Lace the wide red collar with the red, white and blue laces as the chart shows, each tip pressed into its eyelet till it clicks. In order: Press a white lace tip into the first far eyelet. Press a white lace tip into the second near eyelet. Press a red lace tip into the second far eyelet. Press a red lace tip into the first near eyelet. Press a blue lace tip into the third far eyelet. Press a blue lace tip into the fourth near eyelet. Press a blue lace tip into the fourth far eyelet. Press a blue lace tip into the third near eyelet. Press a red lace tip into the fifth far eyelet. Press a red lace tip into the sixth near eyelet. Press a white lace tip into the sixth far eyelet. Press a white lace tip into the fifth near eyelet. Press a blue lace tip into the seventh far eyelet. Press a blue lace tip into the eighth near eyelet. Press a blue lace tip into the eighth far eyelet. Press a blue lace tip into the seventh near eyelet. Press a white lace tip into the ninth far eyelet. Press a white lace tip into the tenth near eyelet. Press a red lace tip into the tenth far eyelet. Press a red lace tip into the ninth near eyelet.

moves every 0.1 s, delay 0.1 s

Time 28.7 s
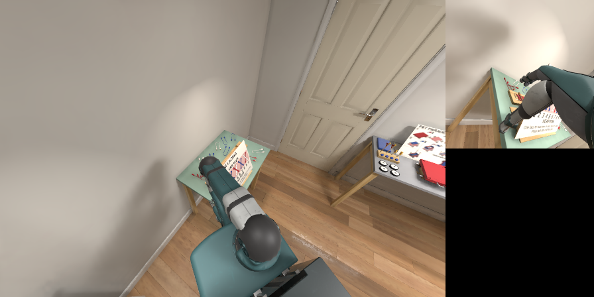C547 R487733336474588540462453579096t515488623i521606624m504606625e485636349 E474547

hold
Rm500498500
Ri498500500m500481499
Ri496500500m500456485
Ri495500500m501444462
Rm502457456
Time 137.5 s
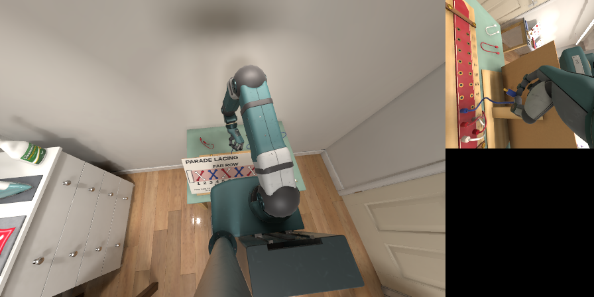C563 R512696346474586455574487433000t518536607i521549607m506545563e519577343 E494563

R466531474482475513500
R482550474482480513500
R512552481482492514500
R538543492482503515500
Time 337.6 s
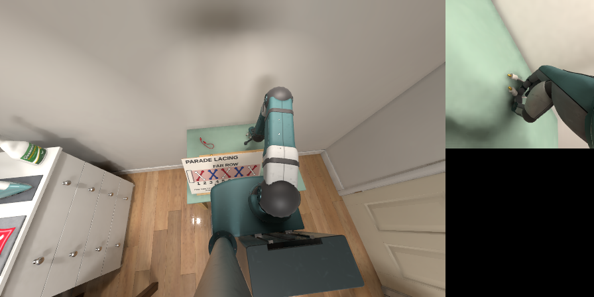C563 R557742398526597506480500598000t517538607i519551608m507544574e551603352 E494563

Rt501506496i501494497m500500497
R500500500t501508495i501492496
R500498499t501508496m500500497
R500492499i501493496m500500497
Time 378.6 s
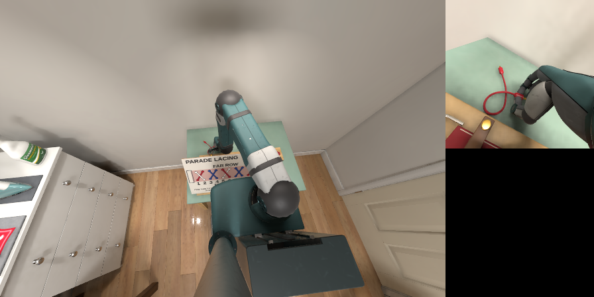C563 R485738374474597498491500600001t518534606i519556608m507544565e505601345 E494563

R500487500
hold
hold
hold
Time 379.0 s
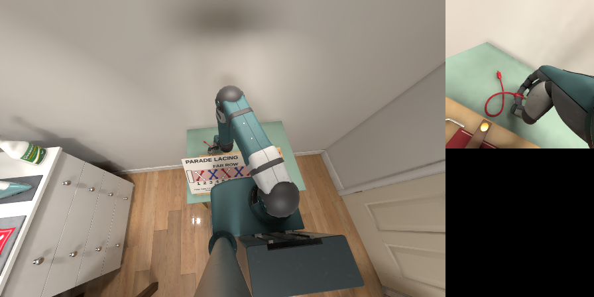C563 R485734374474597498491500600001t518534606i519556608m507545565e506596344 E494563

hold
R497500498502492495500
R493501497504482488500
R489502495507472482500
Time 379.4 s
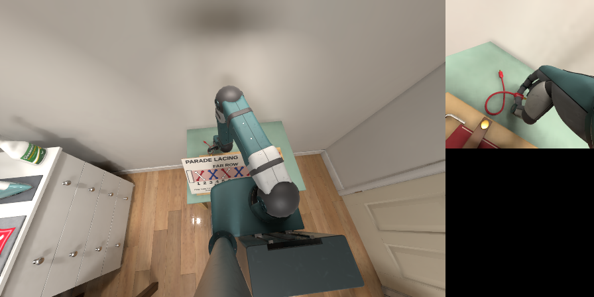C563 R485734374477597498487499599001t518534606i519556608m507545565e505596344 E494563

R488504495509466479500
R493509498507471481500
R501515504505481487500
R508517508503493493500
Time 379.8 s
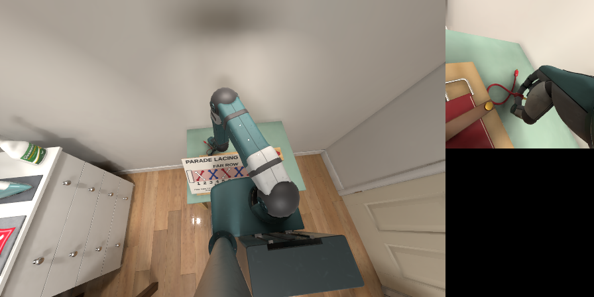C563 R482737373507600505445499583001t518534606i519556608m507545565e501596342 E494563

R512514510501500498500
R509508507
hold
hold
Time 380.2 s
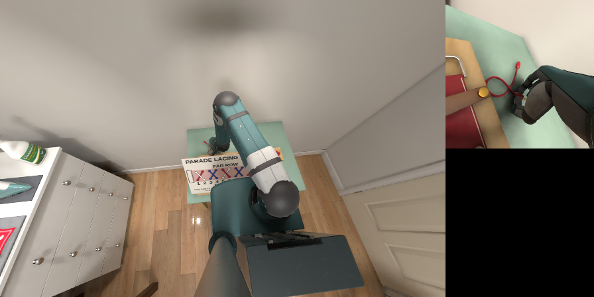C563 R486742376510599507443500582001t518534606i519556608m507545565e503601344 E494563

Rt500502499
Rm500500499
Rt500501500i500499500m500500499
Rt500499500i500501500m500500501
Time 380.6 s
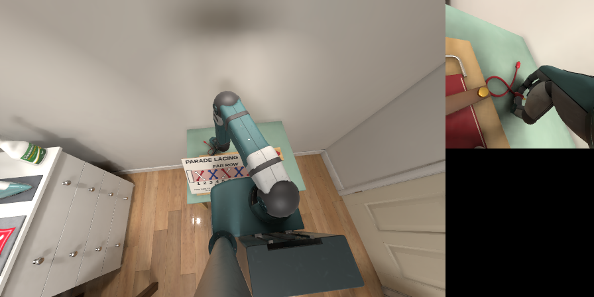C563 R486742376510599507443500582001t518534606i519556608m507545565e503601344 E494563

Rt500496501i500503500m500500501
Rt500494501i500505499
hold
Rt500499499i499505500m500500501
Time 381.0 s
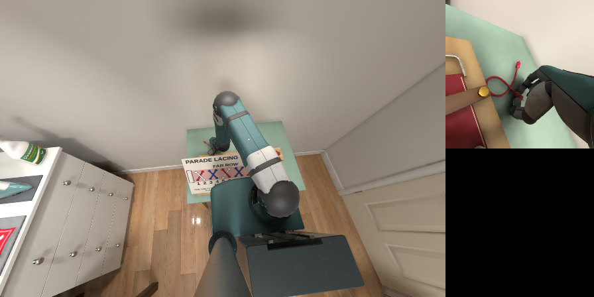C563 R486742376510599507443500582008t518530607i519560608m507545566e503601344 E494563

Rm500499505
Rt500502499m500500506
Rm500500506
R500499500m500500504
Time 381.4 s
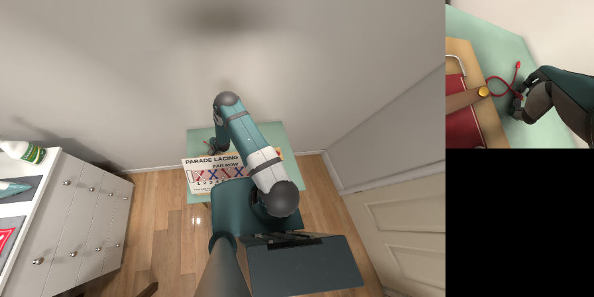C563 R486742376510599507443500582009t518530606i518564608m507544570e503601344 E494563

R500494500
R500489500
R500484500m500500501
R500483500498502501500
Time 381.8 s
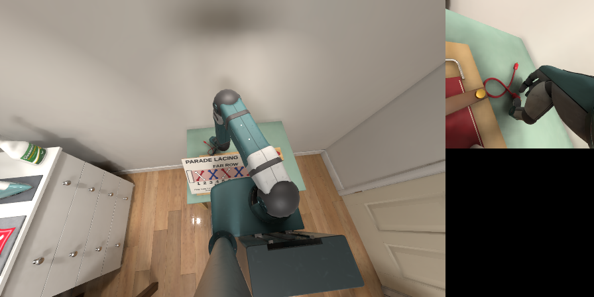C563 R486739376510599507443500582009t518530606i518564608m507544573e503599344 E494563

R499489500492511505500
R499496498485521508500
R499499498481527510500
R499500498480530509500
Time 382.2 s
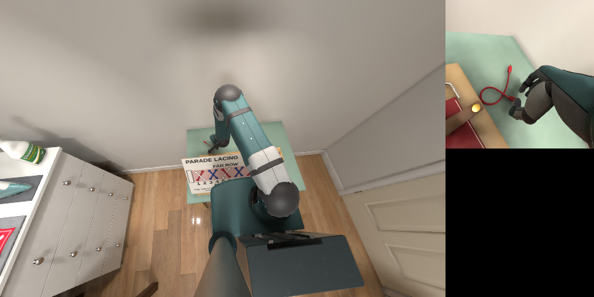C563 R485735375502600492460509591009t518530606i518564608m507544574e504593343 E494563

R498500498480532508500
R498499498481532507500
R499499498482533505500
R499500498483533504500
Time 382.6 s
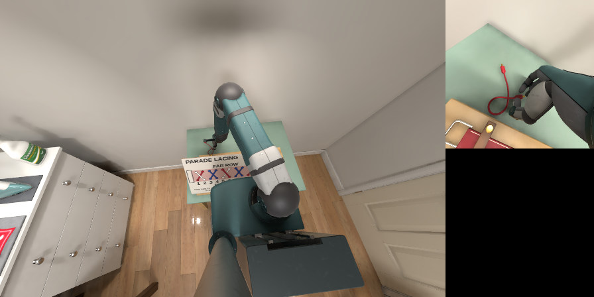C563 R483735373481593468502533594009t518530606i518564608m507544574e505592343 E494563

R499500498483534502500
R499500497484534501500
R498499497485534499500
R498499497485534497500
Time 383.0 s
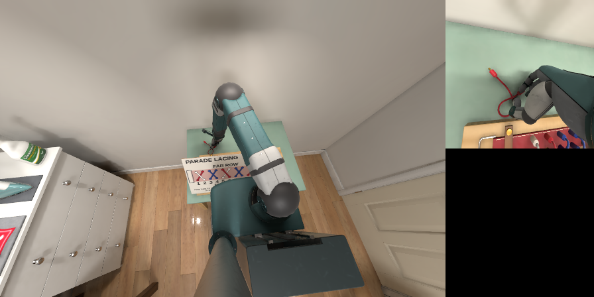C563 R482734371460583462543554572009t518530606i518564608m507544574e505592343 E494563

R497499497485535495500
R497499497486535493500
R497499497488534491500
R497499497489534489500
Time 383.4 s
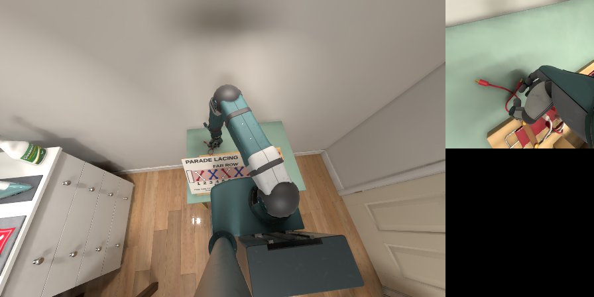C563 R480734370448580469575560529009t518530606i518564608m507544574e503593343 E494563

R496499497490534487500
R495499498490533485500
R495499497491532483500
R496499497493532482500
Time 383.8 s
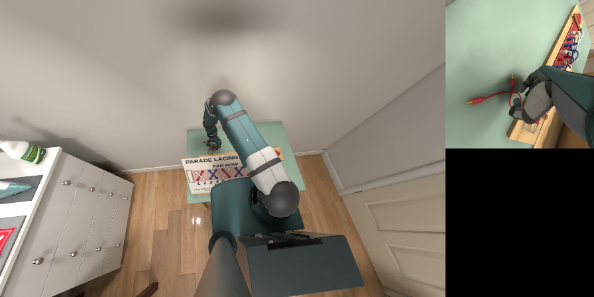C563 R479734370452586481587544480009t518530606i518564608m507544574e500597342 E494563

R496499497494531480500
R496499498495530478500
R496500499496527478500
R497500499498523480500
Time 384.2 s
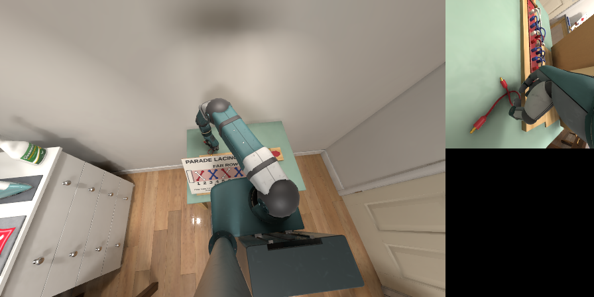C563 R478733369474596491578516440009t518530606i518564608m507544574e496606341 E494563

R498500499499517485500
R499500499500510490500
R499500499500505495500
hold
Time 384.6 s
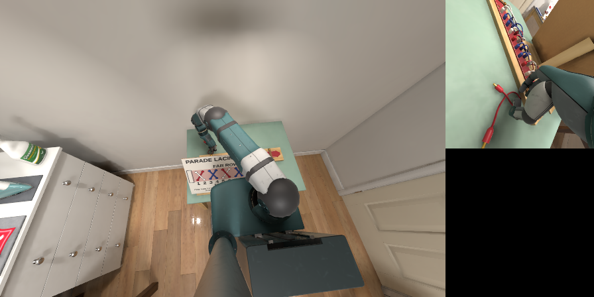C563 R478733368492599494565501424009t518530606i518564608m507544574e494616340 E494563

hold
hold
R506509505500502500500t500505500i501495500
R511517509500503500500
R510520509500503500500i501495500
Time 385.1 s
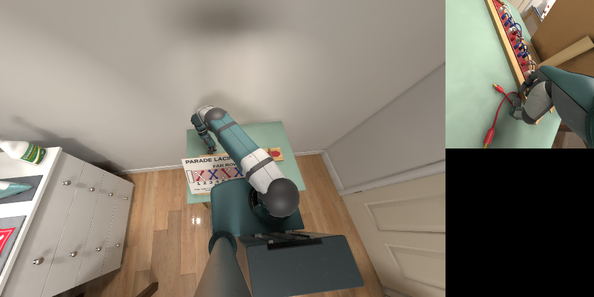C563 R478734369492600494564500423009t518530606i518564608m507544574e494618340 E494563

R506517506500502500500i500495500
R502512502i500495500
R501507500t500497500i500495500
R500502500t500496500i501495499
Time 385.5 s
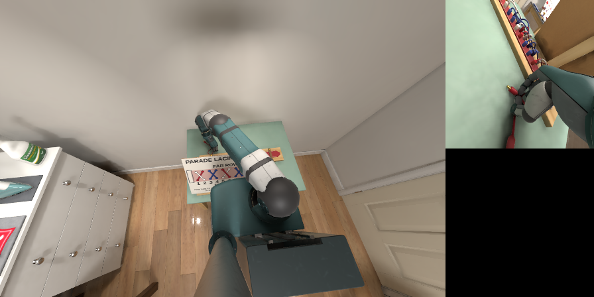C563 R481742372492600494561500421000t518535606i519557608m507544574e497628340 E494563

Ri501495500
hold
Ri500496500
Ri500499500
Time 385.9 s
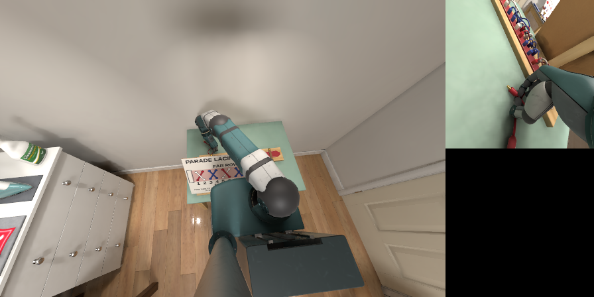C563 R481742372492600494561500421001t518532606i520551607m507544574e497628340 E494563

Rt500503499i500499499
Rt500506498i500496498m500500497
Rt500508497i501494497
Rt500507498i501494497m500500497
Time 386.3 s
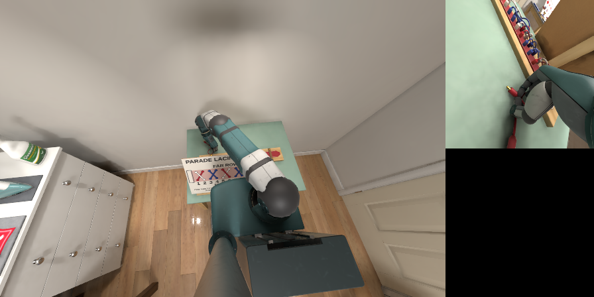C563 R481742372492600494561500421000t518534606i519550607m507544574e497628340 E494563

Rt500507497i501493496m500500497
R500499500t500507497m500500497
R500497500i501493496m500500497
R500491500i500494496m500500497
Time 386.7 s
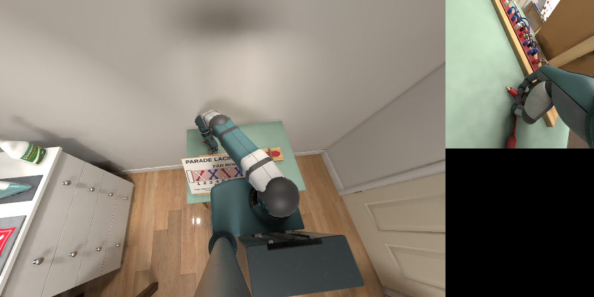C563 R481742372492600494561500421000t518535606i521549607m507544569e497628340 E494563

R500486500t500504498i500496497m500500497
R500482500t500503499i501496498m500500497
R501481500
R501487500
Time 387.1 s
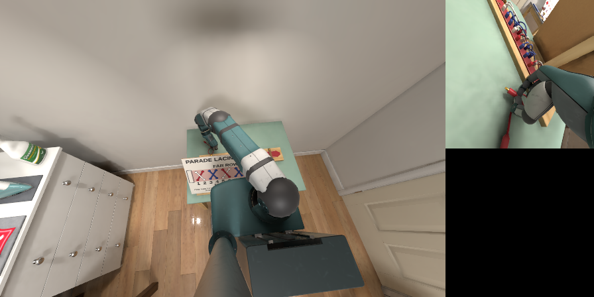C563 R481737372492600494561500421000t518535606i520549607m507544566e496621341 E494563

R500495500t500504498
hold
hold
R498484503501500501500
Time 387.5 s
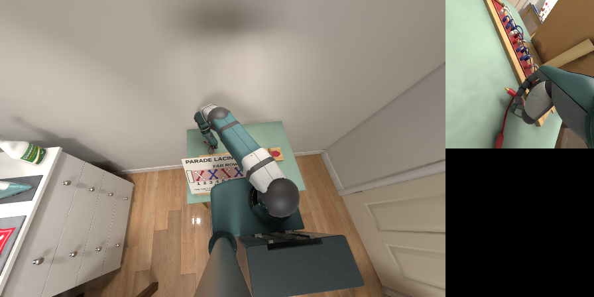C563 R481734372492600494561500421000t518535606i520549608m507544565e496618341 E494563

R495467508503500502500
R484455517506499504500
R474451524509498506500
R470447526511497507500
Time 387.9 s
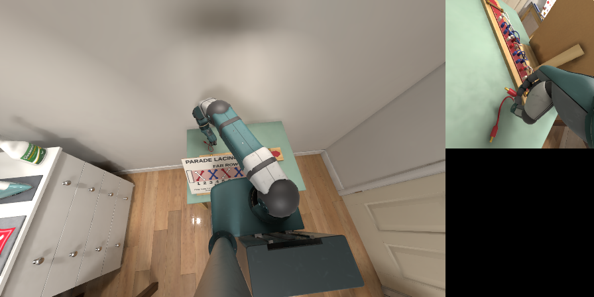C563 R478722376489599499562506421000t518535606i520549608m507544565e496607341 E494563

R474444523511498507500
R485439514507499504500
R495437505
R503446500498500499500
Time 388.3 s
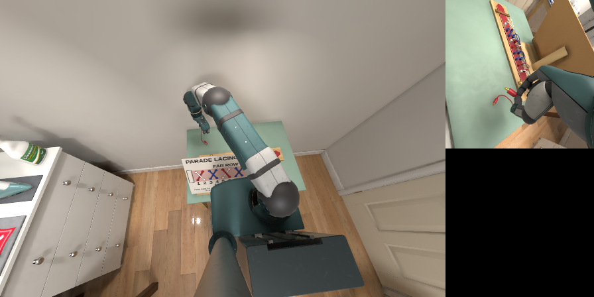C563 R467699385481597513563522425000t518535606i520549608m507544565e495589337 E494563

R509459497496501498500t500505498i501495497
R518474493494502496500t500506497i501494496m500501499
R526484490492503496500t500507497
R536493486491504495500i499493495m500501498
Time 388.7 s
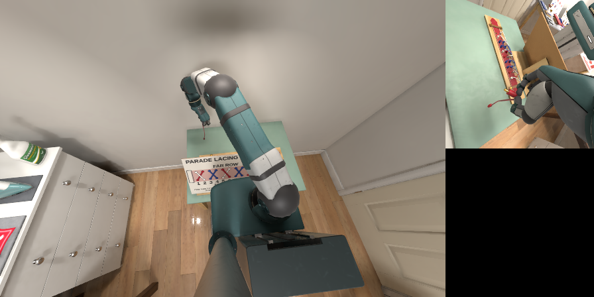C563 R471680384483598509562517424000t518535606i522549608m507544565e499577334 E494563

R545498482491506496500t500508496
R554500478491507497500
R562498474491508499500i501492495
R571490470491509501500
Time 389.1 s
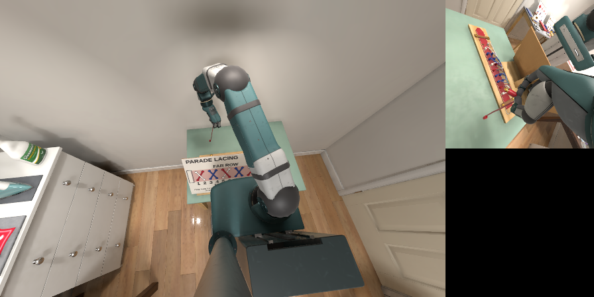C563 R487678377488599499558506418000t518535606i521549607m507545563e507571335 E494563

R578481466492511502500
R581476465493513504500
R581478464495515506500
R581486464496517507500
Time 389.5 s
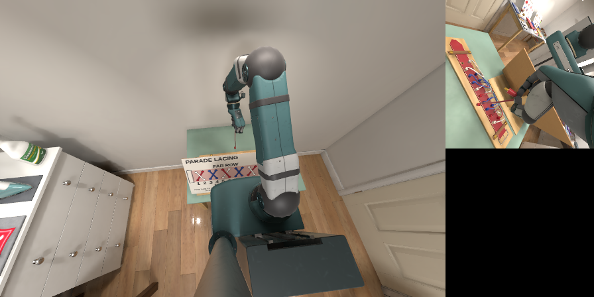C563 R522672363483598489543497410000t518535606i520549607m507545563e527557332 E494563

R579495464497518508500
R579499464499520508500
R578501465501522508500
R576508466502522507500
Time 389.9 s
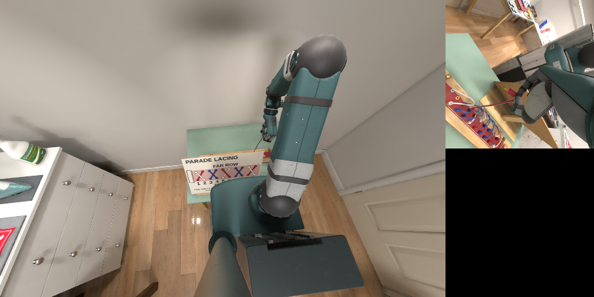C563 R556668347468595492518498402000t518535606i520549607m507545563e552549324 E494563

R572516468503520507500
R565523472504516507500t501508496
R557526476505513506500
R547518481505509505500
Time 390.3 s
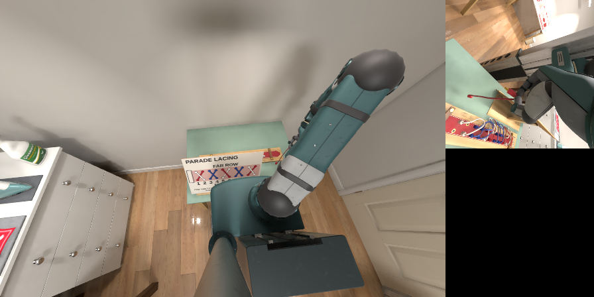C563 R587673334457590508489503401000t518535606i520549607m507545563e576553316 E494563

R539507485504506505500
R529501490503503506500
R521504493501501507500
R513517497500499508500t500507497i501494496
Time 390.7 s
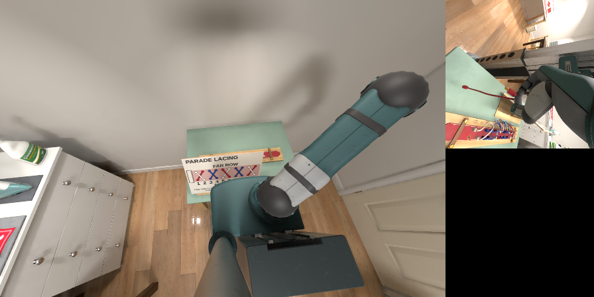C563 R604677327449584518478507403000t518535606i520548607m507545563e591559311 E494563

R504531501498497508500t500505498i501495497
R488539512497492509500i501496497m500500501
R473540524496486509500t500504498
R461534534495482509500m500499502
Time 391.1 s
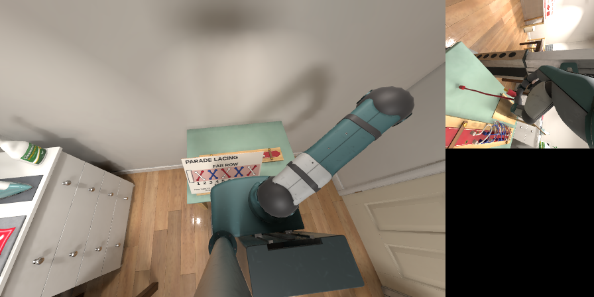C563 R605688328438577513482503402000t518535607i521549608m507545563e598573316 E494563

R457526538496479510500t500505498i500495497
R457524537497478511500t500506497i500494496m499500500
R458526536497479511500t500507497m500501499
R459528535498479512500i499493495
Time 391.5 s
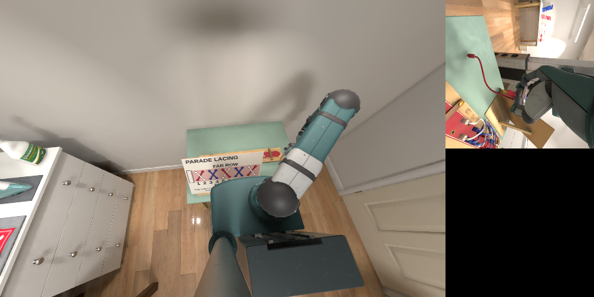C563 R587700342427567488512496401000t518535607i522549608m507544564e589591334 E494563

R460531534499480513500t500508496m500500499
R464538525499482513500t501509496i502492495
R470543515499486513500
R483538506499491509500
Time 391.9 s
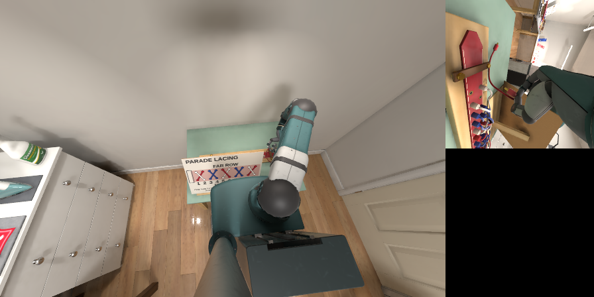C563 R570713354423553463541497409000t518535606i520549608m506545563e573615346 E494563

R494528501
R501515499
Rt500507496i501493495
Rt500505498i501495497
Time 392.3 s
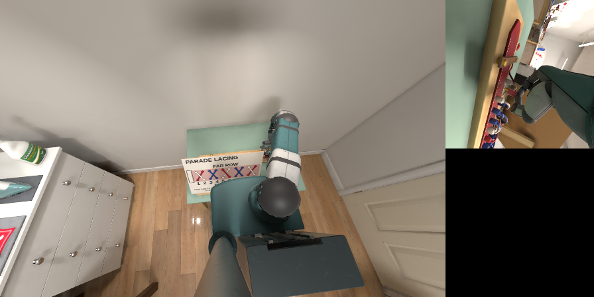C563 R564725356423546456549499413000t518535607i519549608m506545563e568632346 E494563

R501500500t500504498i501496497m500500501
hold
Rm500500502
hold
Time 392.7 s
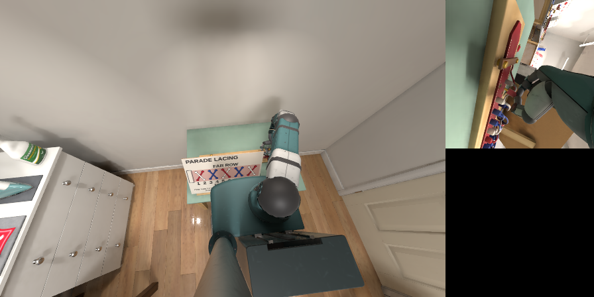C563 R565725356423546457549500413000t518535607i520549608m506545564e568632346 E494563

hold
hold
hold
hold
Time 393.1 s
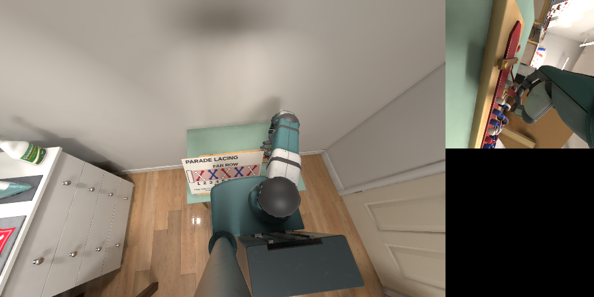C563 R565725356423546457549500413000t518535607i520549608m506545565e568632346 E494563

hold
hold
hold
hold
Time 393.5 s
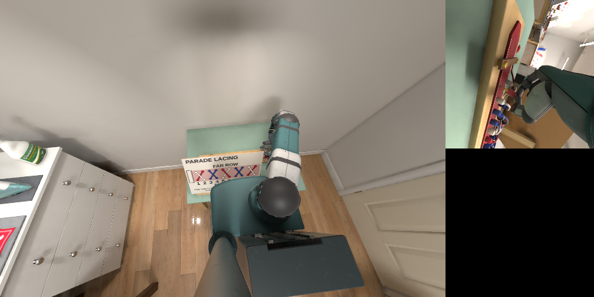C563 R565725356423547457549500413000t518535607i520549608m506545565e568632346 E494563

hold
hold
hold
hold
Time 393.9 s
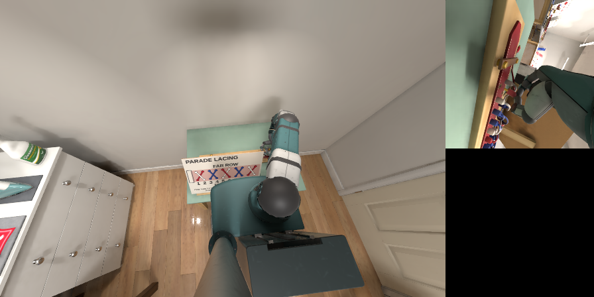C563 R565725356423547457549500413000t518535607i520549608m506545565e568632346 E494563

hold
hold
hold
hold
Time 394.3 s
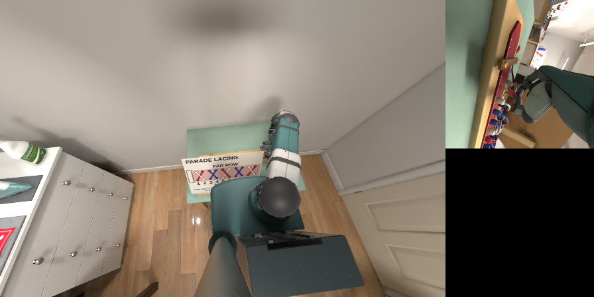C563 R565725356423546457549500413000t518535607i520549608m506545565e568632346 E494563

hold
hold
hold
hold
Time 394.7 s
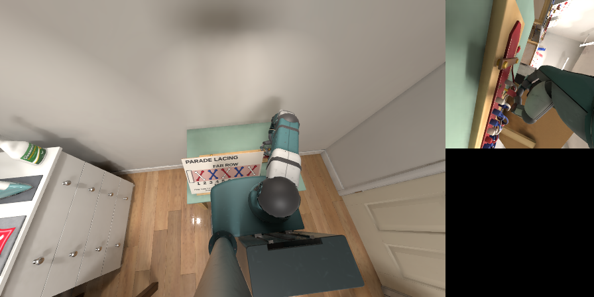C563 R565725356423546457549500413000t518535607i520549608m506545565e568632346 E494563

hold
hold
hold
hold
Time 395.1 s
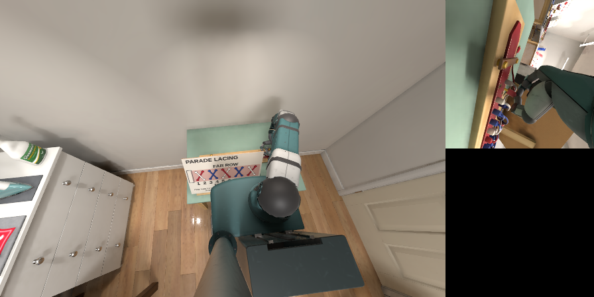C563 R565725356423546457549500413000t518535607i520549608m506545565e568632346 E494563

hold
hold
hold
hold
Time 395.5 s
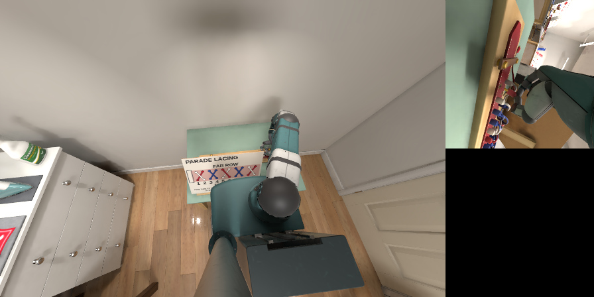C563 R565725356423546457549500413000t518535607i520549608m506545565e568632346 E494563

hold
hold
hold
R501502501
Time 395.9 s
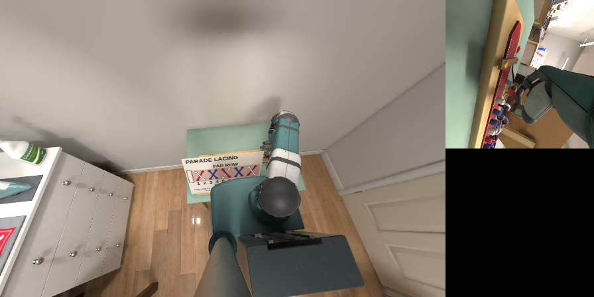C563 R565725356423546457549500413000t518535607i520549608m506545565e568632346 E494563

R502504501
R502505500
R501505500
R500504500
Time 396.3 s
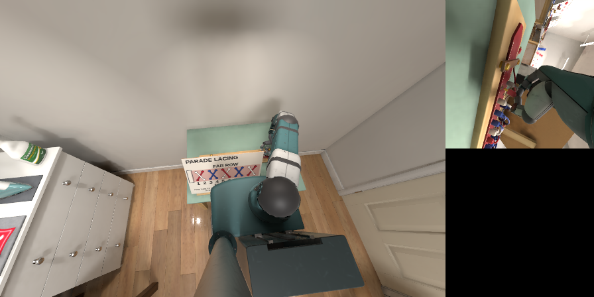C563 R565726356422546457548500412000t518535607i520549608m506545565e569634345 E494563

R500503500
R500502500
R500502500
hold
